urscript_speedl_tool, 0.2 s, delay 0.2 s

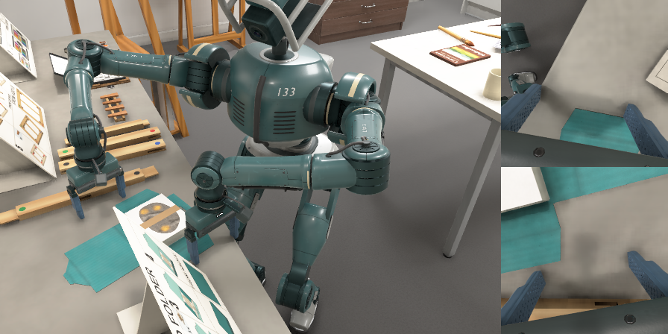R -371 743 842, -1 100 1, -72 0 -69, 104. L -78 743 700, 1 100 -1, -72 0 -69, 104. Base. Camera 761, 0 60 80, 100 0 0

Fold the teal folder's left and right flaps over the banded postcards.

speedl(in_tool([0.030, 0.000, 0.013, 0.00, 0.00, 0.00]), a=5) # right
rq_move(14) # right
speedl(in_tool([-0.024, -0.001, 0.009, 0.00, 0.00, 0.00]), a=5) # left
rq_move(14) # left
set_base([0.000, 0.000, 0.00])
